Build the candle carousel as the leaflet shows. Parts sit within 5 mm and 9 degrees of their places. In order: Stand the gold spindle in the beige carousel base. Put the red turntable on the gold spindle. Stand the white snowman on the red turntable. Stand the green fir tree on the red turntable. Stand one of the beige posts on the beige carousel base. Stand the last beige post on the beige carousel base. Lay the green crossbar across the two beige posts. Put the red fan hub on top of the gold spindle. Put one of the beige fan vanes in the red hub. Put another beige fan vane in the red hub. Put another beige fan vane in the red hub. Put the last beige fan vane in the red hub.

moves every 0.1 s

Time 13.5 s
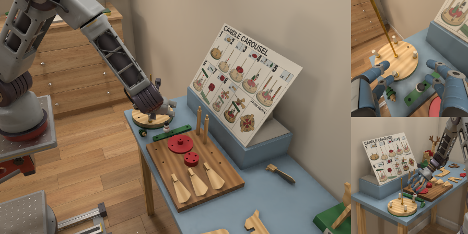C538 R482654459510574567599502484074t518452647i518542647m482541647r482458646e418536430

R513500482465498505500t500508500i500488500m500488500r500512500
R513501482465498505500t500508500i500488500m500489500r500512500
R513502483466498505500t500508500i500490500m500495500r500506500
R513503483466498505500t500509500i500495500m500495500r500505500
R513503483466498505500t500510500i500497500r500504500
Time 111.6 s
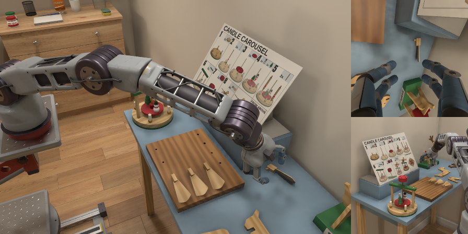C538 R567651384550585516567450555054t518465647i518535647m482535647r482465647e450584410

B550500501
B542500501
B526500500
hold
hold
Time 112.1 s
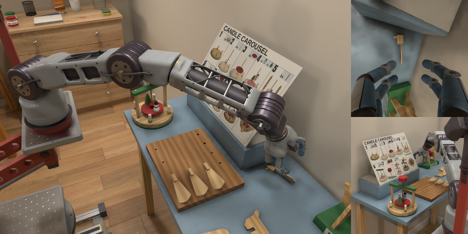C538 R583651392550585516567450555054t518465647i518535647m482535647r482465647e466585418

hold
hold
hold
hold
R500512500
R501524499
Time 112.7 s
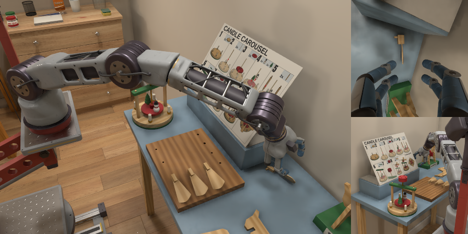C538 R583652391550585516567450555054t518465647i518535647m482535647r482465647e465585417

R501531499500500501500
R501526499
R500516500
hold
R500500500
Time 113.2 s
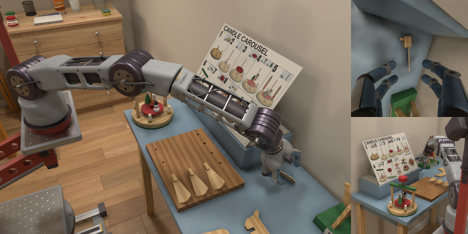C538 R583663391550585516567450555054t518465647i518535647m482535647r482465647e467590417

hold
hold
R504508502500500501500t500503500i500496500m500496500r500504500
R509516503t500507500i500493500m500493500r500507500
R511523504500500502500t500510500i500490500m500490500r500510500
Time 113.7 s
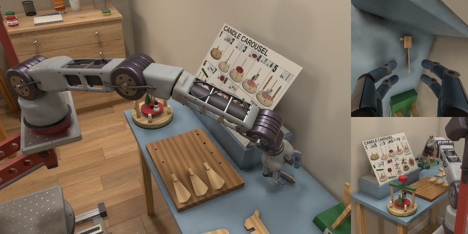C538 R585666392549586516568451555048t518468647i518532647m482532647r482468647e468596417

R510519503t500511500i500489500m500489500r500511500
R509516503t500511500i500488500m500488500r500512500
R507511502t500502499i500497499m500497499r500503499
R504506501t500507497i500489496m500489496r500512496
Rt500502500i500497500m500498500r500503500
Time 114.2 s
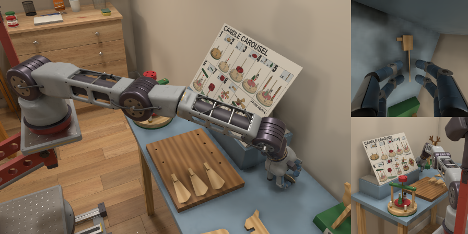C538 R588673393548586516568452555023t518480646i518519646m482519646r482481646e471614417

Ri500497501m500497501r500503501
Rt500501502
Rt500504499i500493498m500493498r500508498
Rt500502500i500498500m500498500r500503500
Rt500504500i500496500m500496500r500504500
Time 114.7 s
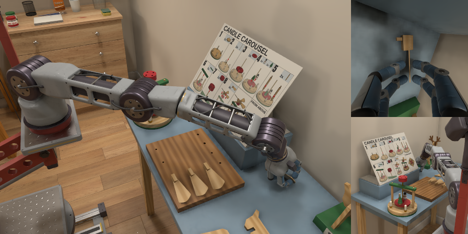C538 R588673393548586516568452555012t518485646i518513646m482513646r482488646e471614417

Ri500498501m500498501r500503501
Rt500504500i500496500m500497500r500504500
Rt500504500i500496500m500496500r500505500
Rt500504500i500496500m500496500r500505500
Rt500504500i500496500m500496500r500504500
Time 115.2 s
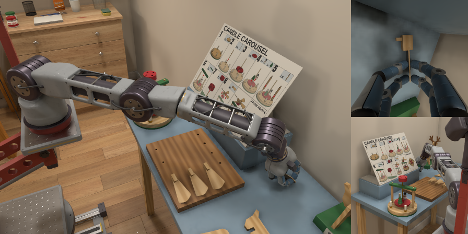C538 R588673393548586516568452555002t518491646i518509647m482509647r482493647e471614417

Rt500504500i500495500m500501500r500501500
Ri500499500m500499500r500502499
Rt500505497i500491495m500490495r500511495
Rt500511494i500481490m500480491r500520490
Rt500515491i500475486m500475486r500525486
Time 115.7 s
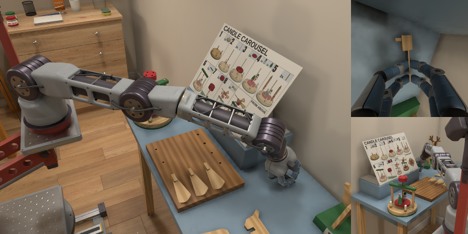C538 R588673393548586516568452555000t518493646i518507646m482508646r482495646e471614417

R500497500i500477487m500476487
R500491500
R500485500
R500482500
R500486500
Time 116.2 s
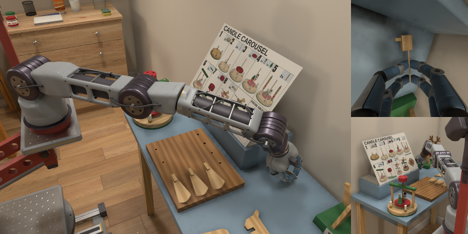C538 R588667393548586516568452555000t518494645i518506646m482508646r482495646e470611417

R500492500
hold
hold
R494490497
R486479494
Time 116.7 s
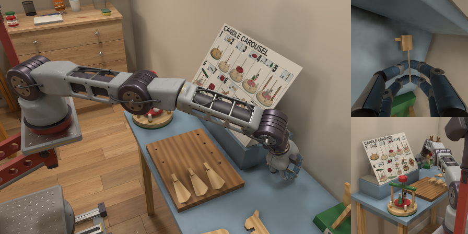C538 R587664392548586516568452555000t518494645i518506646m482508646r482495646e470607417

R482469492
R484477493
R490485495
hold
hold
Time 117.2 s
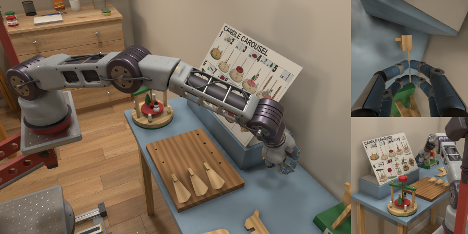C538 R582656390548586516568452555000t518494645i518506646m482508646r482495646e466588416

hold
hold
B497500500
B488500500
B475500500
B462500501
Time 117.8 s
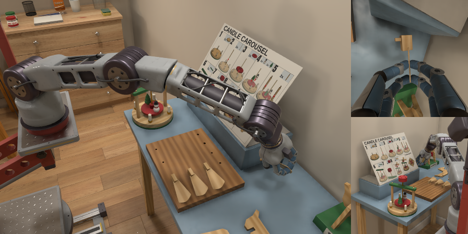C538 R578656388548586516568452555000t518494645i518506646m482508646r482495646e462588415

B451500501
B441500501
B434500501
B431501501
B431501501
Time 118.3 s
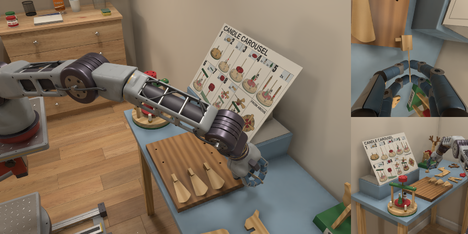C538 R551656378548586517568452555000t518494645i518506646m482508646r482495646e435588404

B433500501
B437500501
B444501501
B454500501
B466500501
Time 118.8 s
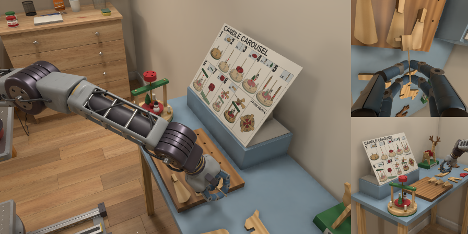C538 R524655366548586517568452555000t518494645i518506646m482508646r482495646e408588392

B480500500
R500500501
hold
hold
hold
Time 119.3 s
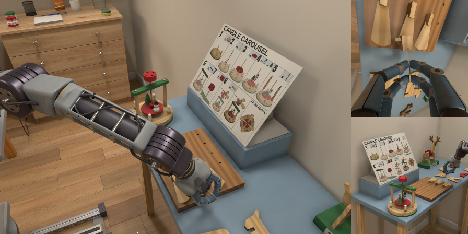C538 R519656365548586517568452555000t518494645i518506646m482508646r482495646e403588390

hold
R495494516498503500500
R489487532496506500500
R483479546493508498500
R480482547491509496500
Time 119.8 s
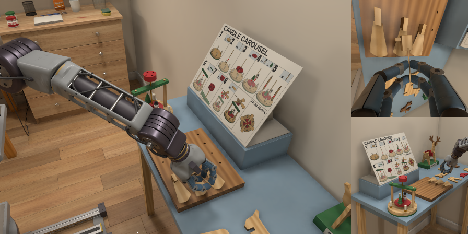C538 R516652374550586509571453553000t518494645i518506646m482508646r482495646e399571398

R479480552490509490500
R479481551490508486500
R483486542493505486500
R488490529496502488500
R492494519499501490500
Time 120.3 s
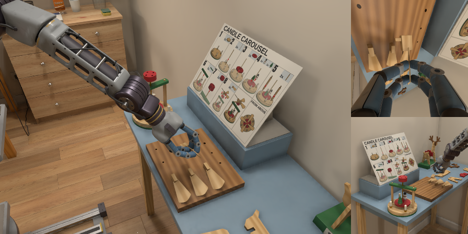C538 R508643396566574492566446552000t518494645i518506646m482508646r482495646e388547415

R493494516499501492500
R495497510499501495500
hold
hold
hold
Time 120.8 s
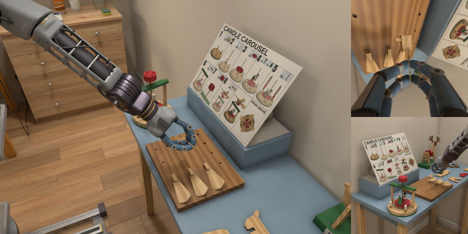C538 R506642400572569491563442552000t518494645i518506646m482508646r482495646e385544418

hold
hold
hold
R501500501
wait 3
R498499502499501499500
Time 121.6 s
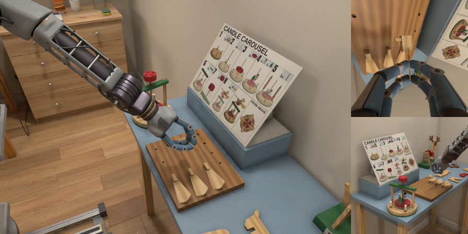C538 R506642400572569491563442552000t518494645i518506646m482508646r482495646e385544418

R497498506499501498500
R496496510499500497500
R497496511
R496497510500499497500
R496497509499500497500
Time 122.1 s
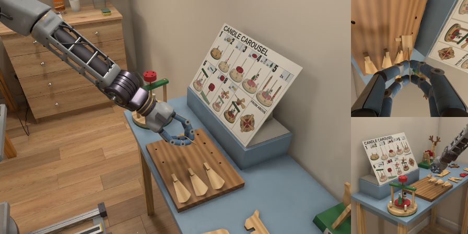C538 R505640404574566489561440552000t518494645i518506646m482508646r482495646e383542420

R496497510499500497500
R497496510499500497500
R492494519499500492500
R485488535498500483500
R480484548501498475500
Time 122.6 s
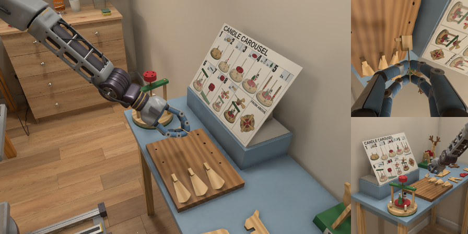C538 R501636413582555488553434554000t518494645i518506646m482508646r482495646e380538425

R479484550506495471500
R481485545513491470500
R483487541517488472500
R485489537520485475500
R486490535522483477500
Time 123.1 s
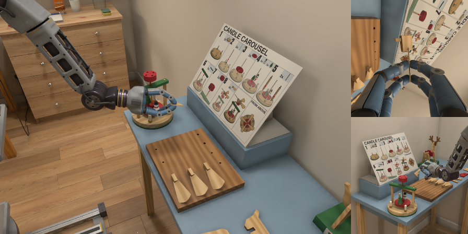C538 R492628436599513508508409540000t518494645i518506646m482508646r482495646e382539430

R487490532524482480500
R489491530524481482500
R489490529524479483500
R490491529523478484500
R489491530522478485500
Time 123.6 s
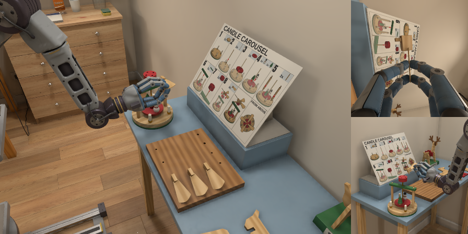C538 R486622453589474537473404498000t518494645i518506646m482508646r482495646e393551429

R490492531520478487500
R491497527516481489500
R494504519510487493500
R497508510505493496500
hold
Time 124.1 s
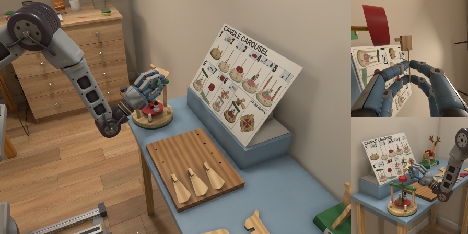C538 R481620465571452551464413467000t518494645i518506646m482508646r482495646e401564432

hold
R500500500500500500500
hold
R500501500
R501503500500499499500
R502505500
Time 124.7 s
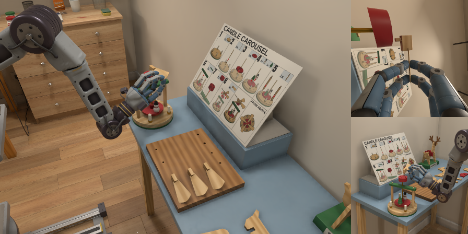C538 R481622465570451551463413466000t518494645i518506646m482508646r482495646e402565432

R502507500500499499500
R500505500
R500506500
R500504500
hold
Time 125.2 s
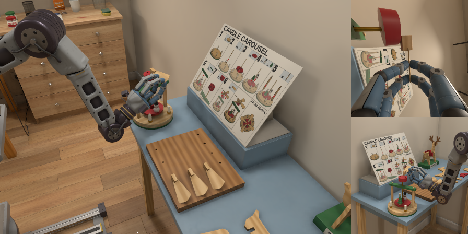C538 R482624465570450552463413466000t518494645i518506646m482508646r482495646e403568432

hold
R500501500
R500502500
R500504500
R500505501
R500505501
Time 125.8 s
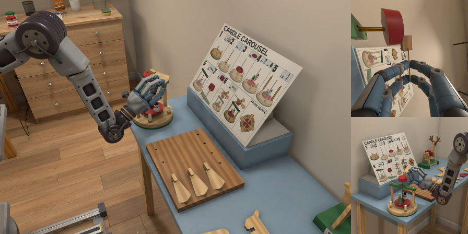C538 R482626465570450552463413466000t518494645i518506646m482508646r482495646e404569432

R500503500
hold
hold
hold
Rt500507497i500488495m500487494r500512494
Rt500499500i500499500m500499500r500501500
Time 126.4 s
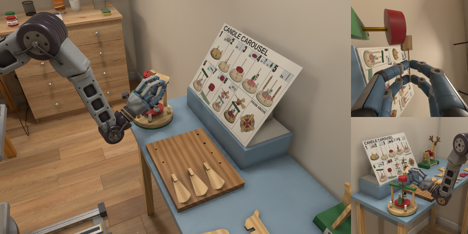C538 R482626465570450552463413466000t518494646i518506646m482508646r482495646e404570432

Ri500501500m500501500r500499500
hold
Rt500500499i500501499m500501499r500500499
Rt500499499r500500499
Rt500495500i500505500m500504500r500495500
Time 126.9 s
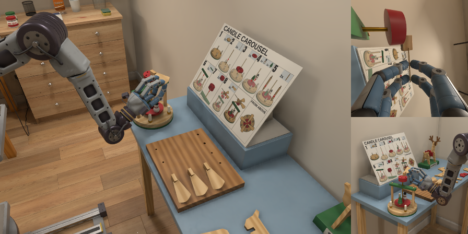C538 R482626465570450552463413466002t518491645i518509646m482510646r482493646e404570432

Rt500491501i500510500m500509500r500488500
Rt500489501i500511501m500510501r500487500
Rt500493501r500491500
hold
hold
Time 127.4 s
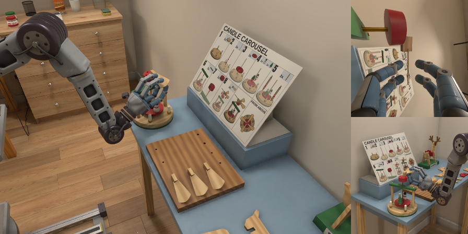C538 R482626465570450552463413466025t518480647i518520647m482520647r482480646e404570432

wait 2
R495501497
R487504490
R482506483499501505500
R482507478499503513500
R484505475499505522500
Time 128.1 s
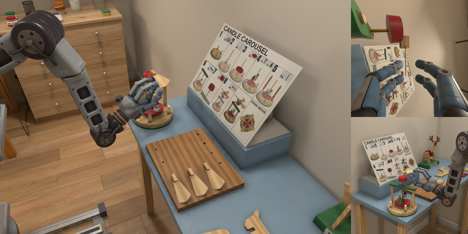C538 R476628459574456551469411468025t518480647i518520647m482520647r482480646e402566428

R487506472500507529500
R488506470501509533500
R489507470503511534500
R490507470505513533500
R491507471507515532500
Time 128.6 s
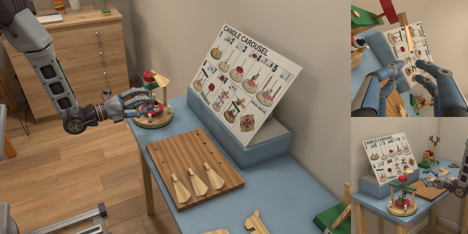C538 R471633444593500537514407465025t518480647i518520647m482520647r482479646e385543423

R492507472508516531500
R492507473509517530500
R493506474511518529500
R494506475512520527500
R495506476513521526500
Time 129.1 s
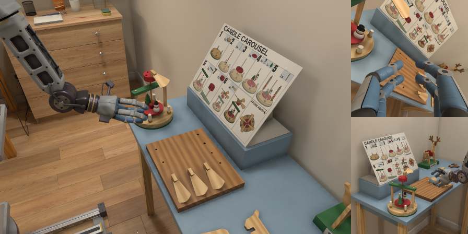C538 R467638430590542513541430441025t518480647i518520647m482520647r482479646e367528425

R495506477514522525500
R494505477514523524500
R495505478514524522500
R496505481512520518500
R498504487509514512500
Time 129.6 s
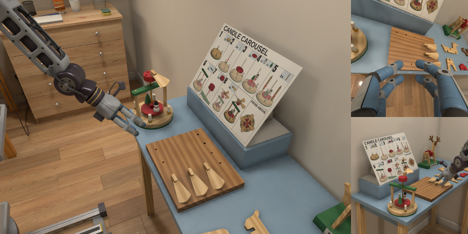C538 R464641418570572497534464413025t518480647i518520647m482520647r482479646e360524425

R499502492505509508500
R499501495504507506500
R499501494503506505500
R499502493503506505500
R500501494504506505500
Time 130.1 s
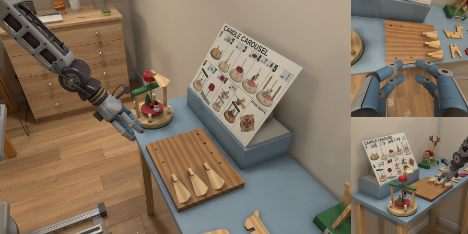C538 R463643415561579494525474407025t518480647i518520647m482520647r482479646e361524425

R499501495504506505500
R498502491507509508500
R498504485511517513500
R497505480514523517500
R497506479514525519500
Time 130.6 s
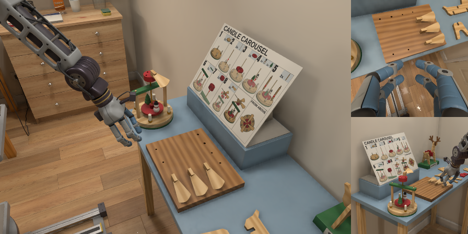C538 R462644409545589495506491401025t518480647i518520647m482520647r482479646e364526422

R496506478515526519500
R497506478515526519500
R496506477515525520500
R497507477515525520500
R496508476515525520500
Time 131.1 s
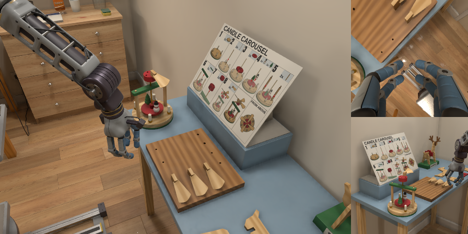C538 R459648399513599507462512408025t518480647i518520647m482520647r482479646e374535413

R496508475515524520500
R495509474516523521500
R495509473516523521500
R494510471516523522500
R494511468517522522500
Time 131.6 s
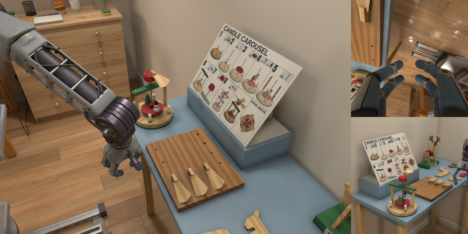C538 R456652386486593534424512436025t518480647i518520647m482520647r482479646e386552397

R493512466517520522500
R491513465516517520500
R492510472511512515500
R496506485506506507500
R499501497
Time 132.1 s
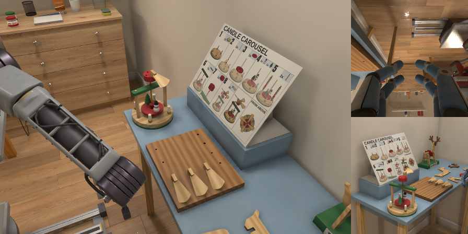C538 R452656373474577558409500459025t518480647i518520647m482520647r482479646e393574381

hold
hold
B502500500
B508500500
B521500500
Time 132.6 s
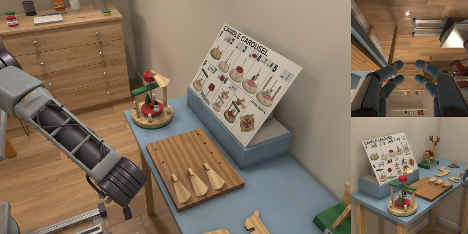C538 R453656374474577559409501459025t518480647i518520647m482520647r482479646e393574381

B537500500
B551500499
B560499499
B564499499
B563500500
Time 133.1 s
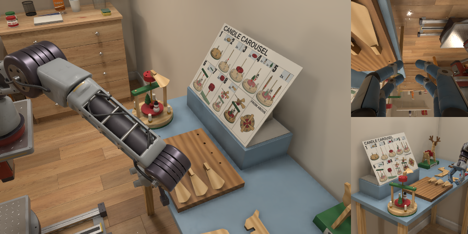C538 R478656384474577559409500459025t518480647i518520647m482520647r482479646e416574390

B558500500
B549499500
R500500499 B537500499
B522500500
hold
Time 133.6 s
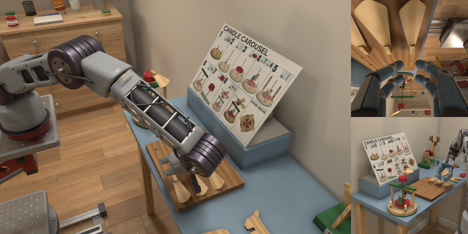C538 R496656392474577559409500459025t518480647i518520647m482520647r482479646e437574399

hold
hold
hold
hold
R497509500
R494519499500501500500
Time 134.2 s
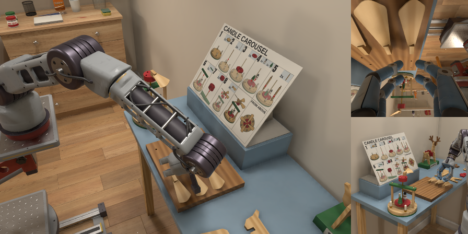C538 R495657391474577559409501459025t518480647i518520647m482520647r482479646e436574399

R494524499
R497522499
R499518500
R500513500
R500506500
